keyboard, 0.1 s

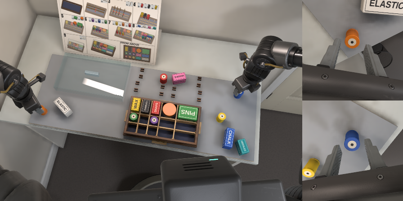R 352 1043 440, 0 100 0, 88 0 48, 44. L -460 1032 370, 0 100 0, 58 0 -82, 44. Base. Camera 1113, -1 93 36, 100 1 0

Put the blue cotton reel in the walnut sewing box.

R> f4 s1
